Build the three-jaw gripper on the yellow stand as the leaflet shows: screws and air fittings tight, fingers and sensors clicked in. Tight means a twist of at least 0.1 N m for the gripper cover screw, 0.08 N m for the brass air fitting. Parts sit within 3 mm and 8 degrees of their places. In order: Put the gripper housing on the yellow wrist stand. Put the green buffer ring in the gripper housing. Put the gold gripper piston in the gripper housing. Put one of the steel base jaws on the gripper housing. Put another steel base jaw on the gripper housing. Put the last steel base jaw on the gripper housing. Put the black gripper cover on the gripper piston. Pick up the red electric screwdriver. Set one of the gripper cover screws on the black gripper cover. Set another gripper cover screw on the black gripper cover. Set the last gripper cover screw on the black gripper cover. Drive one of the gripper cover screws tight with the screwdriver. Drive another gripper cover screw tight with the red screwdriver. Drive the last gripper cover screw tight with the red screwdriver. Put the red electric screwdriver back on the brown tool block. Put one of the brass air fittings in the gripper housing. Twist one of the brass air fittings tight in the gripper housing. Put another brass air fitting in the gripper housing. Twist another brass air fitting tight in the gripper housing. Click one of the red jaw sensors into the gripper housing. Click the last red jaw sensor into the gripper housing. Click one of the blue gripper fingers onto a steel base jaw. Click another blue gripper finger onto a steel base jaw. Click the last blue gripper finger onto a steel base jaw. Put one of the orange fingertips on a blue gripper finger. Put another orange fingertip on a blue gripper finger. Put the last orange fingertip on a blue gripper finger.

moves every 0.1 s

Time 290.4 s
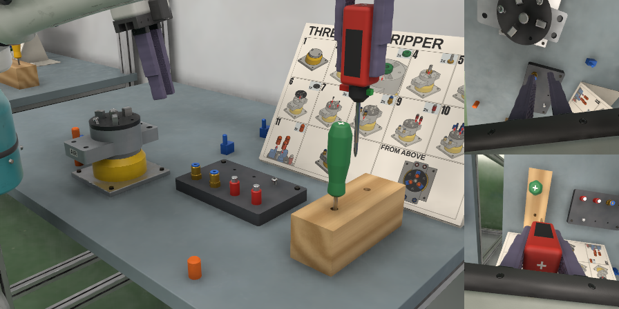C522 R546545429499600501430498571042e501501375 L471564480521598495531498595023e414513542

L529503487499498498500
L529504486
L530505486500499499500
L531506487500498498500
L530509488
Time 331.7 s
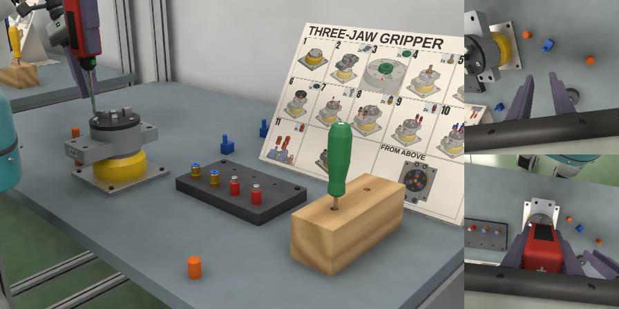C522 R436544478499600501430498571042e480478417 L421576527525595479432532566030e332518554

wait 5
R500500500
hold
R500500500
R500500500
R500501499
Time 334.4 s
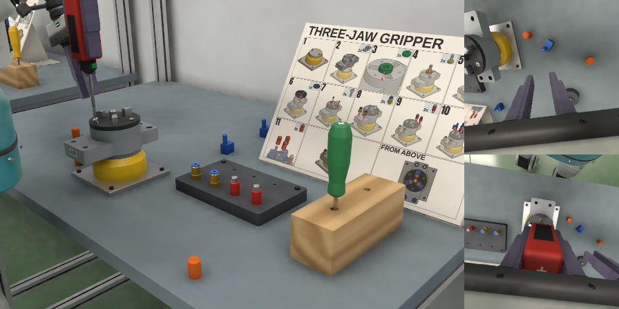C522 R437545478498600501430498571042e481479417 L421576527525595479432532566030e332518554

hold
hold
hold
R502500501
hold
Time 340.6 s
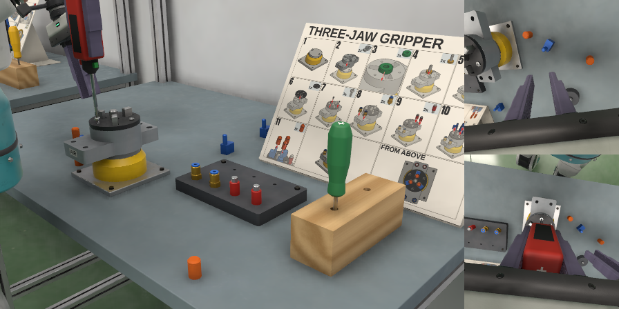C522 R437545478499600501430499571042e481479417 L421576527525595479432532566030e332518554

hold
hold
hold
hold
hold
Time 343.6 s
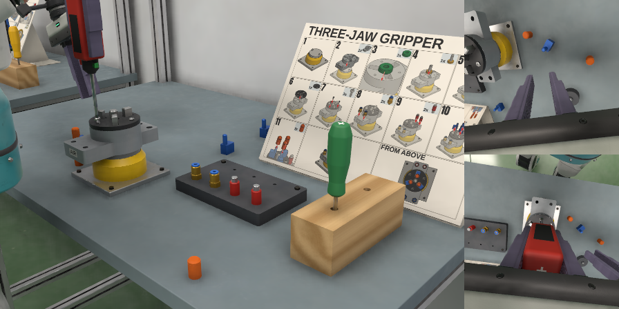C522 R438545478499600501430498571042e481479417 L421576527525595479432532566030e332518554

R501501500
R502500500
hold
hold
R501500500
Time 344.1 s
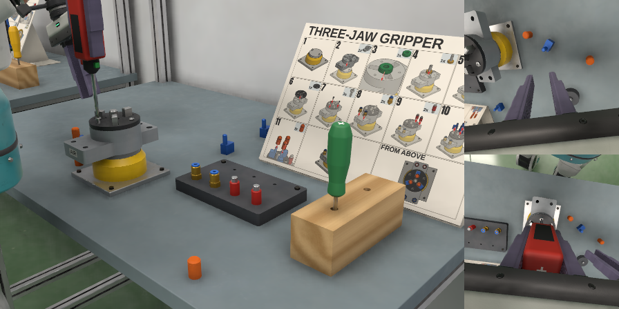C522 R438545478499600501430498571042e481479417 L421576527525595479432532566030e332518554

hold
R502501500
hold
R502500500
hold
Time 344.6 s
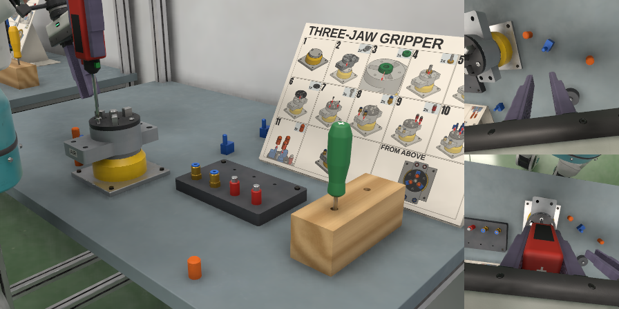C522 R438545478498600501430498571042e482479417 L421576527525595479432532566030e332518554

hold
hold
R499500501
hold
hold
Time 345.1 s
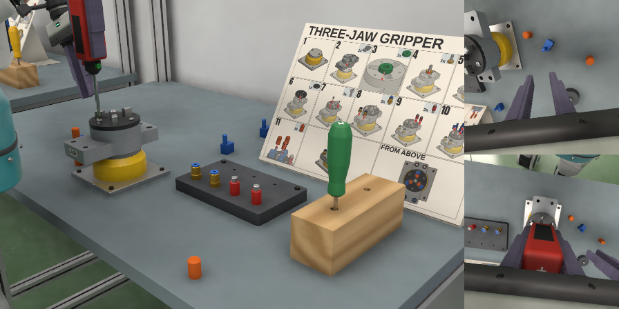C522 R439546478499600501430499571042e481479417 L421576527525595479432532566030e332518554

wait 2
R500500500
hold
R499500500
R499501500
hold
R499500500
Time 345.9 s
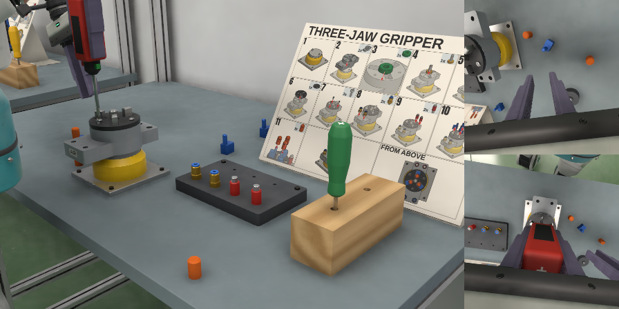C522 R438546478499600501430499571042e481479417 L421576527525595479432532566030e332518554

hold
hold
R499500500
hold
hold
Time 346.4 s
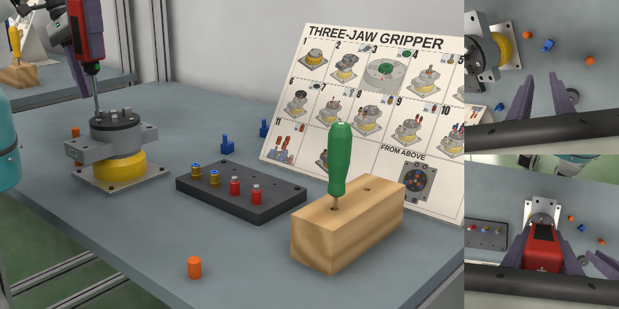C522 R438546478499600501430499571042e481479417 L421576527525595479432532566030e332518554

R499501500
hold
R499500500
hold
hold
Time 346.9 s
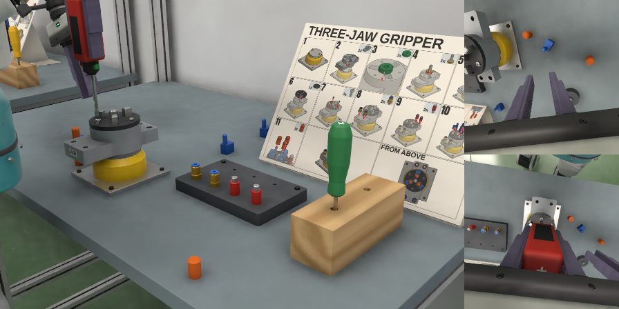C522 R438546478499600501430499571042e481479417 L421576527525595479432532566030e332518554

hold
R500501500
hold
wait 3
R500503500
R500504500
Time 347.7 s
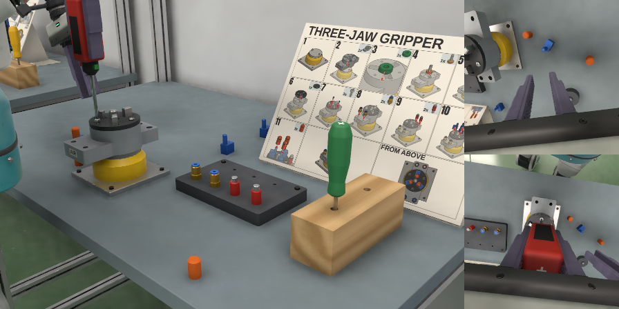C522 R437546478499600501430498571042e481479417 L421576527525595479432532566030e332518554

R500505500
hold
hold
hold
hold
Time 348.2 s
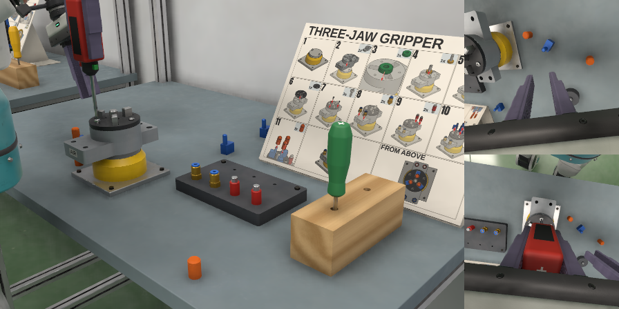C522 R437546478499600501430498571042e481480418 L421576527525595479432532566030e332518554

hold
R501505500
hold
R500505500
hold
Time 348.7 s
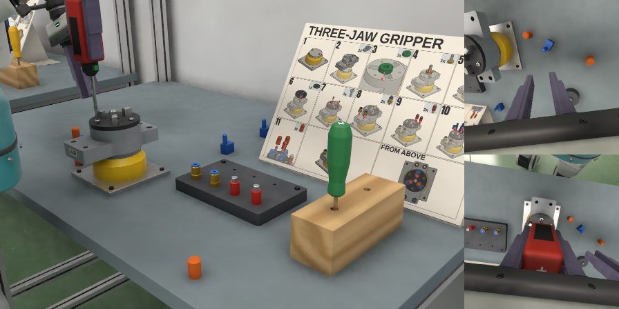C522 R437546478499600501430498571042e481480418 L421576527525595479432532566030e332518554

hold
hold
R501505500
hold
R500505500
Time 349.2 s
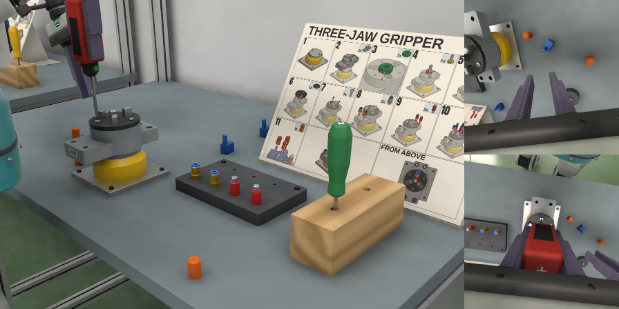C522 R437547478499600501430498571042e481480418 L421576527525595479432532566030e332518554

hold
hold
hold
R501505500
hold
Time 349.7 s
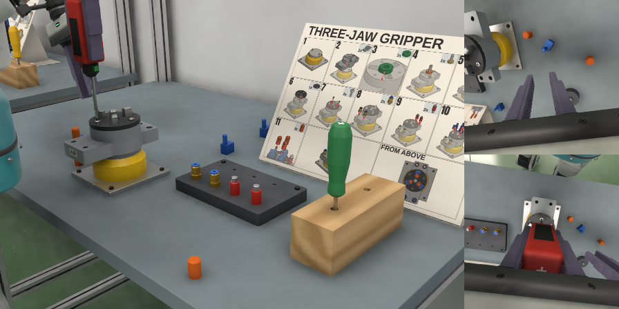C522 R437547478499600501430498571042e481480418 L421576527525595479432532566030e332518554

R500505500
hold
hold
R501505500
hold
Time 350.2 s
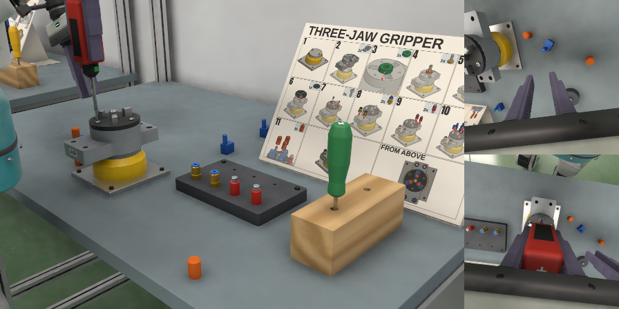C522 R437547478499600501430498571042e481480418 L421576527525595479432532566030e332518554

R500505500
R500505500
hold
hold
hold
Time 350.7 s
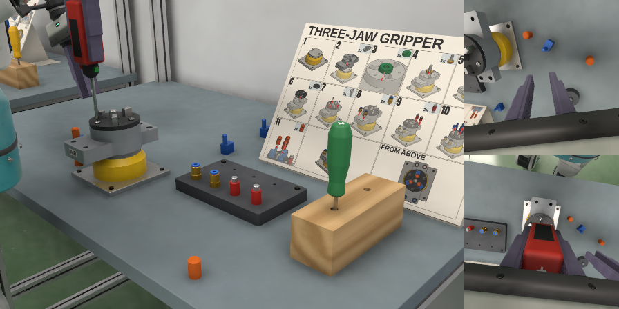C522 R437547478499600501430498571042e481480418 L421576527525595479432532566030e332518554

R500505500
R500505500
hold
hold
hold
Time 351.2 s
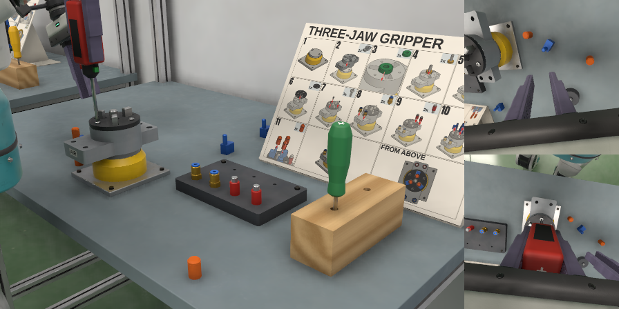C522 R437547478499600501429498571042e481480418 L421576527525595479432532566030e332518554

hold
hold
hold
hold
hold
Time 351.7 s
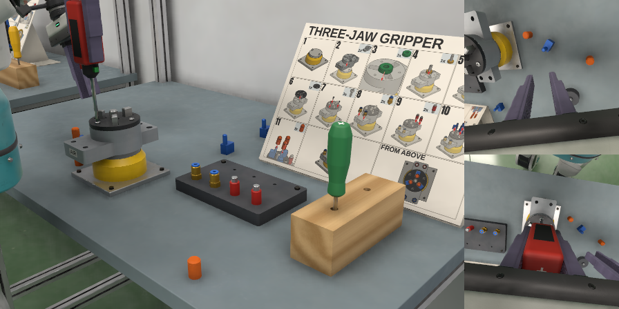C522 R437548478499600501429498571042e481480418 L421576527525595479432532566030e332518554

hold
hold
hold
hold
hold
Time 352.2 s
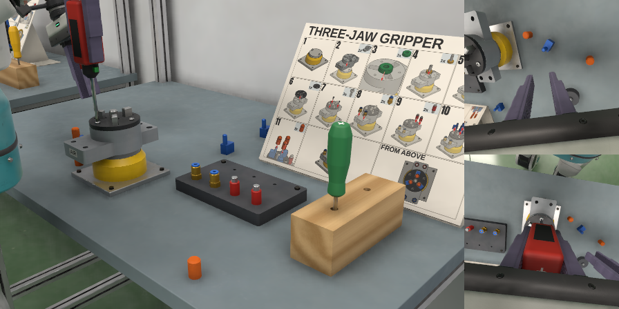C522 R437548478499600501429498571042e481480418 L421576527525595479432532566030e332518554

hold
R500505500
hold
hold
hold
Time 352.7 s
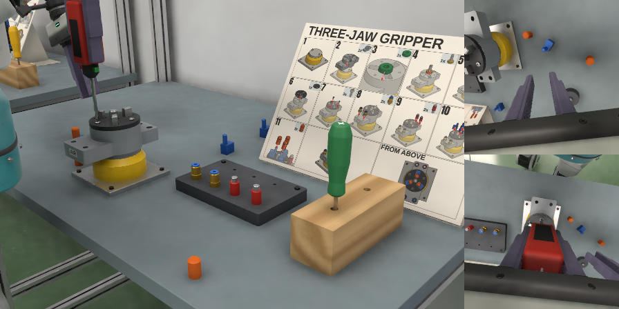C522 R437548478499600501429498570042e481480418 L421576527525595479432532566030e332518554

hold
hold
hold
hold
hold
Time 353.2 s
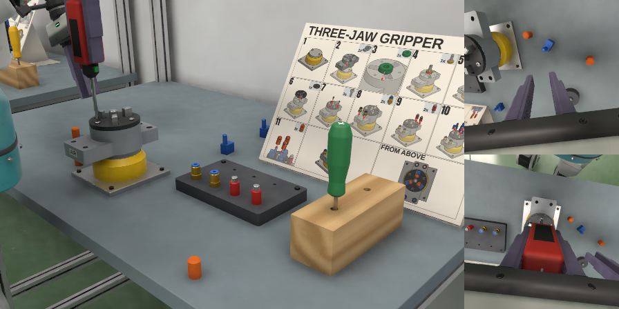C522 R437548478499600501429498571042e481480418 L421576527525595479432532566030e332518554

hold
hold
hold
hold
hold
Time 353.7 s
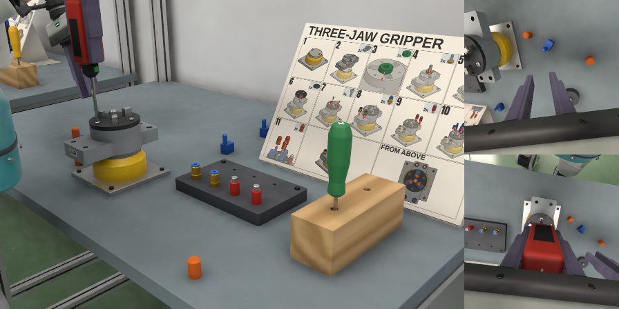C522 R437548478499600502429498571042e481480418 L421576527525595479432532566030e332518554

hold
R500501499
R500499499
R500496500
R500493500
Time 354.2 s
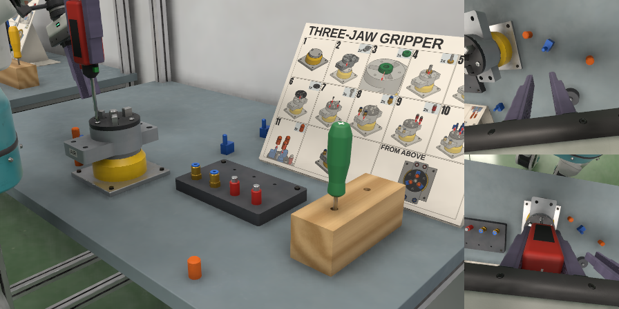C522 R437548478499600502429498571042e482480418 L421576527525595479432532566030e332518554

R500490500
R499489500
R499492500
R500493500
R500491500
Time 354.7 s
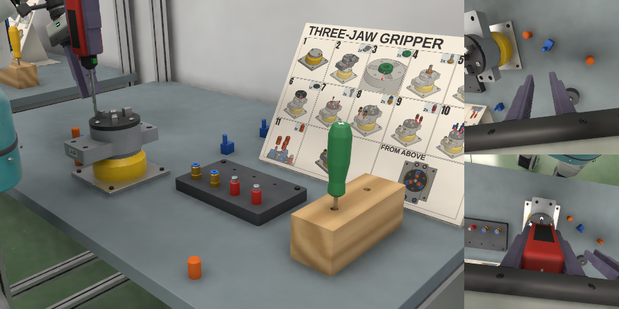C522 R437544478499600501430499571042e481479417 L422576527525595479432532566030e332518554

R501487500
R504483499
R508482498
R516485495
R524490491
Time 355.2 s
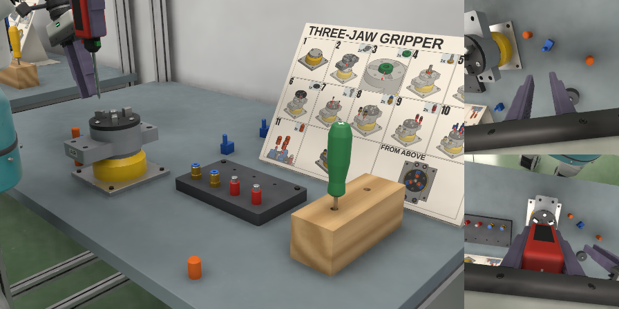C522 R441536477499600501430498571042e481477414 L421576527525595479432533566030e332518554

R531495488
R535499487
R537500486e514505476
R537499486e512504476
R536499486e512506478
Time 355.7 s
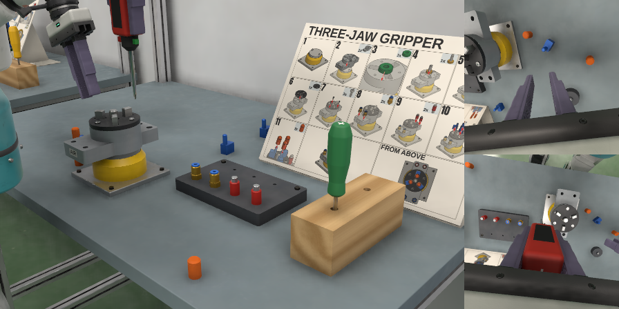C522 R460535470499600501430498571042e489480402 L421576527525595479432533566030e332518554

R535501487e511508479 L500500500500500500504
R535501487e510508480 L503500500500501500500
R536499487e509507480 L506498499501502500500
R536499486e507506480 L509497497501503500497
R536500485e506507481 L513497494502504501500
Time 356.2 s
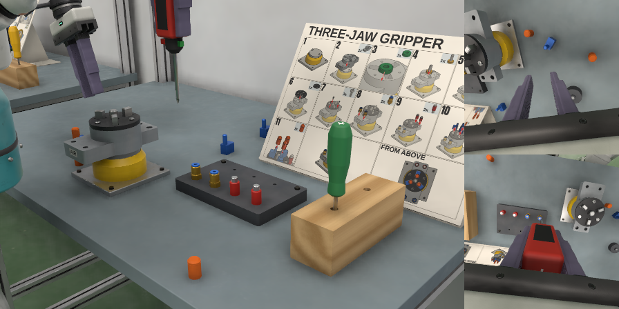C522 R479535462499600501429498571042e494484390 L424575527524595479434532568034e335519556

R536500487e506507483 L518495491502506501500
R536500487e505506485 L524494490503508501500
R536500487e504506486 L528493489503509501500
R536501487e503506487 L531491488503510501500
R536501486 L532489488504511501500
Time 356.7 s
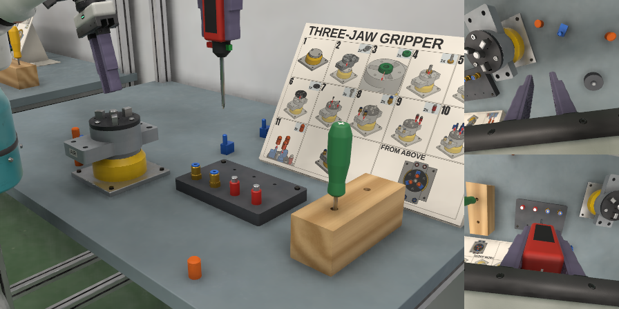C522 R499536454498600501430498571042e497488382 L437571521519596480444527579031e356521561

R536501485 L533489487504511500500
R535500485 L533491484504510500500
R535500486 L532494482504510501500
R535501486 L530497479504511501500
R536503486 L527500476503511500500
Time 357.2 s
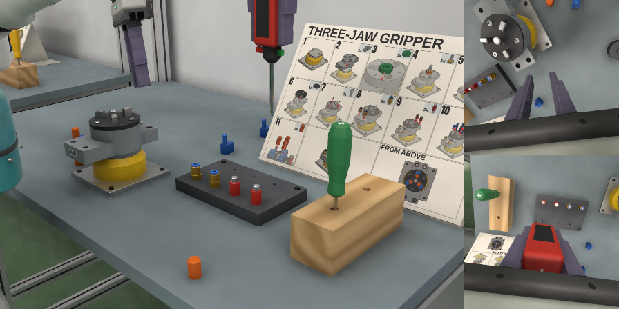C522 R518537446498600501430498571042e498492377 L455567511513598484462520590031e384520559

R535504485 L523501473503510500500
R534505483e501502495 L521502472504510501500e538494486
R533507482e501502494 L520504470504510501500
R532509481e501505495 L519506468504510500500
R530512480e502507495 L518507468503511500500
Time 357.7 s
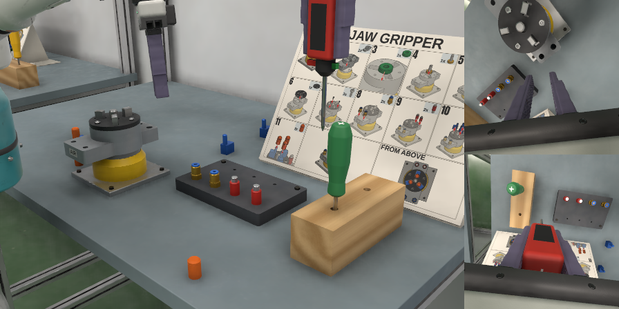C522 R537541436498600501430498571042e499494375 L467569495509599489480512597031e405518550

R528512480e502507495 L518505470503511500500
R526513482e502507496 L520504470503510500500
R523516484e502508498 L521506470504510501500
R518518488 L520507470504511501500
R511518492 L517510470503511500500
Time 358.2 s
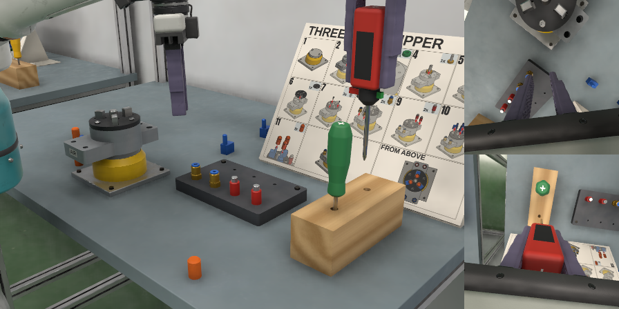C522 R550550426498600501430498571042e500499373 L477572478505600495500505600031e423517535

R505516497 L514515473503510500500
R501513500 L512522478503510500500
R500509501 L509526486503509500500
R500504500 L506528494503508500500
L502524499502507500500
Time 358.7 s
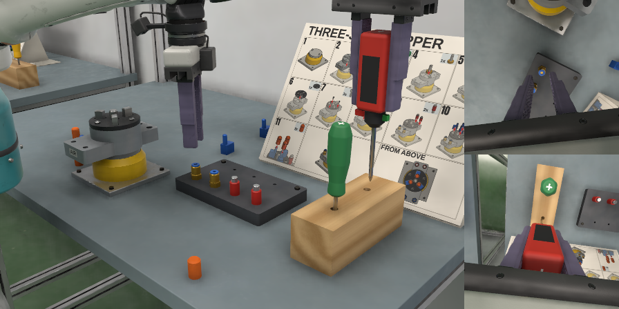C522 R551557425499600501430498571042e501502372 L483584468503600500518499598031e431522523

L501519500501506500500
L501512500501504500500
L500507500501502500500
hold
L499501500
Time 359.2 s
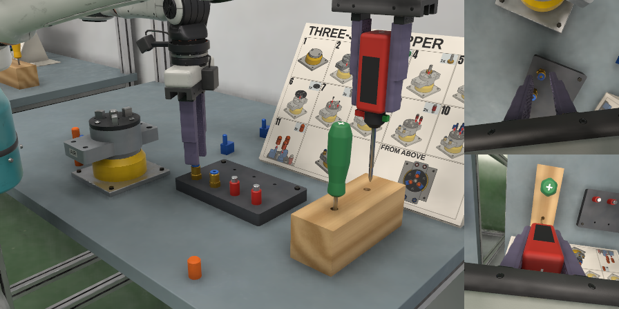C522 R551557425499600501430498571042e501502372 L484590468503600502525498597031e431525522

hold
L500500500
hold
R499500501 L500500500
R498501502 L499501500
R498502501 L499503500e500498500
R498502500 L500504500
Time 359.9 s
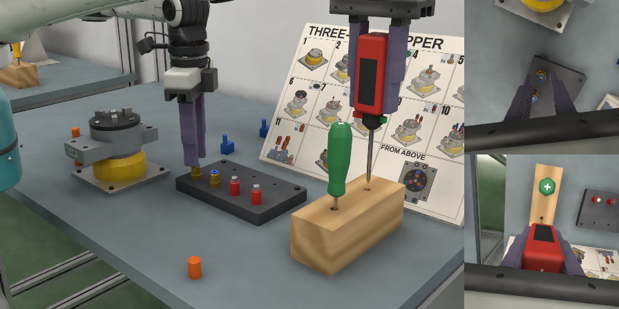C522 R551558426499600501430499571042e501502372 L484591468503600502524498597031e431525522

R499503499 L501505500
R500503499 L501506500
R500503500 L500504500
R499503501 L499503500
R499503501 L499504500
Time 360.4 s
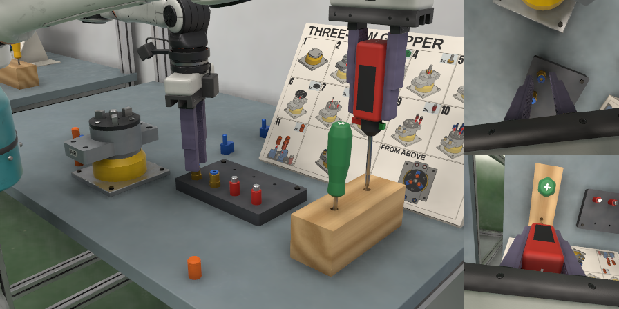C522 R550560426499600501430498571042e501503371 L484594468503600502524498597031e431525521

R499503500 L500505501
R500503500 L500505501
R500504499 L499504500
R500504499 L499503500
R500504499 L500502500
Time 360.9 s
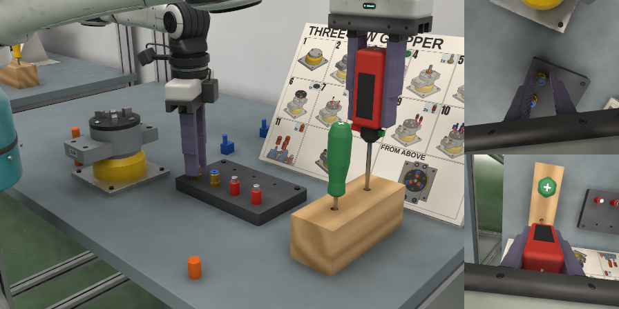C522 R550563426499600501430498571042e501504370 L484596468503600502524498597031e431527522

R499505500 L500501500
R499505500
R500504500
R500504499
R500505500
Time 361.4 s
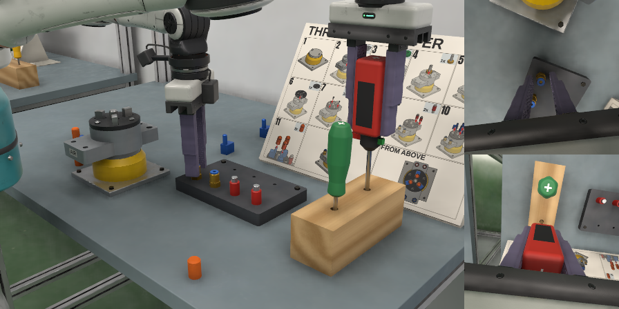C522 R550566426499600501430498571042e501506369 L484596468503600502524498597031e431527522

R499505500
R499504501
R500504501
R500505500
R500505500
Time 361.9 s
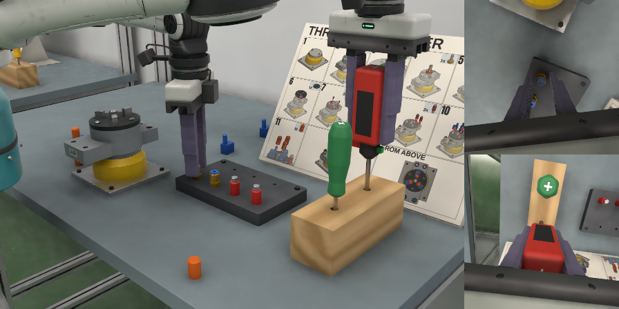C522 R550569426499600501430498571042e501507370 L484596468503600502524498597031e431527522

R499504500
R499504500
R499504500
R500505500
R500505500
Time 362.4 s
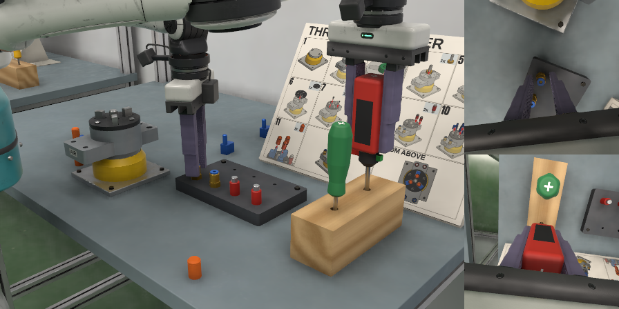C522 R550572426499600501430498571042e502509369 L484596468503600502524498597031e431527522

R499505500
R499505500
R500505499
R500503499
R500502499
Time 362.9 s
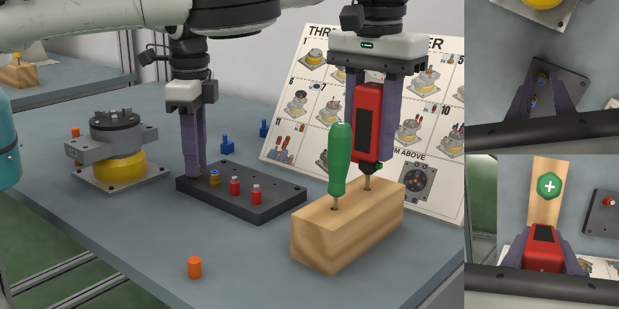C522 R550575426499600502430498571042e502510369 L484596468503600502524498597031e431527522

R499501500
R499501500
R499501499
R499502499
R499502500
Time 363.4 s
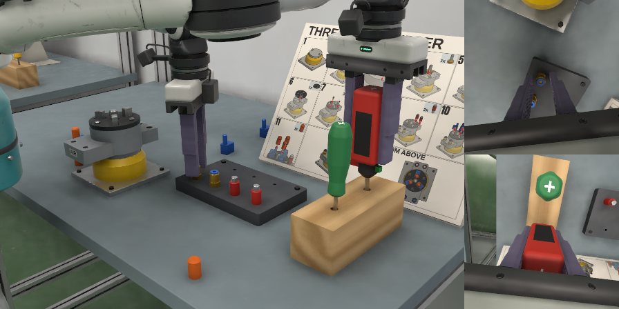C522 R550576426500600502430499571042e502511368 L484596468503600502524498597031e431527522

R499502500
R500499500
hold
hold
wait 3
R499499499500500500522
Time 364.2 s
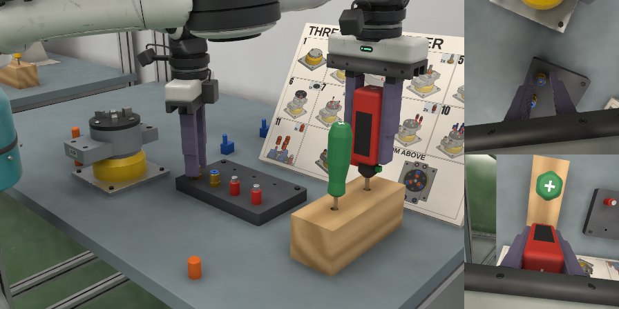C522 R550576426499600501430498571042e502511369 L484596468503600502524498597031e431527522

R499500499 L499501499500500500469
hold
hold
hold
hold
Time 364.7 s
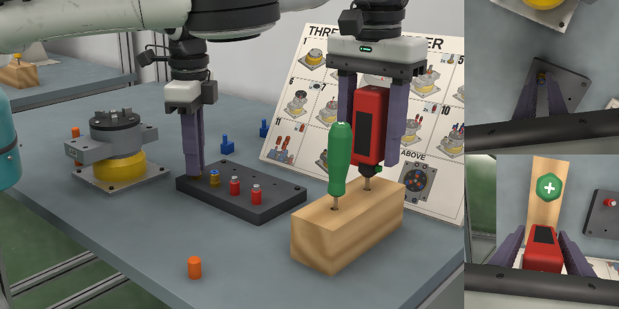C522 R550576426499600502430498571064e502511368 L483597468503600502524498597016e431527522

hold
hold
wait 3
R500497500 L500499500
R500493500 L500497500
R500488500 L500495500
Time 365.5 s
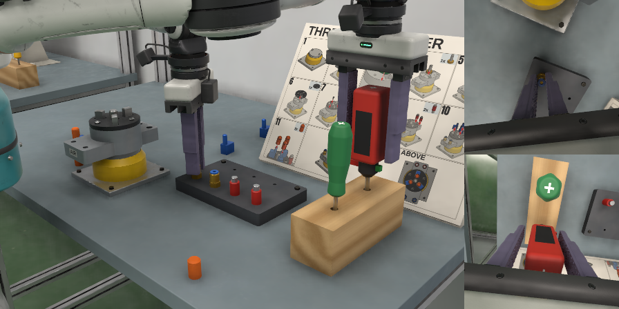C522 R550574426499600501430498571064e502510368 L483596468503600502524498597016e431527522

R500484500 L501494500
R500481500 L500493500
R500480500 L500493499
R500485500 L500494499500501500500
R500492500 L500493500500502500500
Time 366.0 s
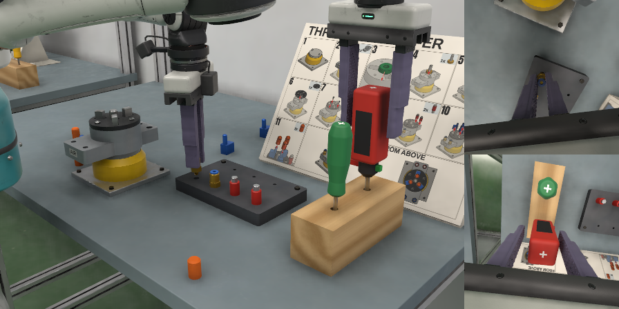C522 R550565426499600502430498571064e501507369 L483592468503600502525498597016e431525521

R499493500 L500488500500504500500
R499489501 L499482499500506500500
R500485501 L499477499500508500500
R500482501 L497475499500510500500
R499478500 L493473499500512500500
